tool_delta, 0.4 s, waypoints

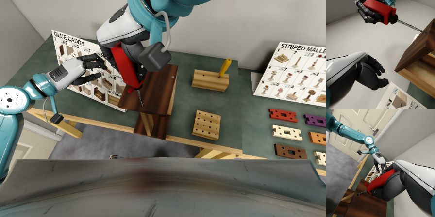R -69 229 212, 2 100 5, -90 -1 44, 35, tips 15 22 124, 17 72 125, 2 72 124. L -207 354 328, 42 65 63, -62 72 -32, 21, tips 15 -29 124, 21 -64 126, 4 -65 125. Base. Head 0 62. Camera 1479, 0 88 47, 100 0 0

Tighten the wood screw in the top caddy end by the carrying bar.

R501501507501500500485t507546478i503468487m501485495 L500500500500500500501t500501500i500500500m500500500 B500500500
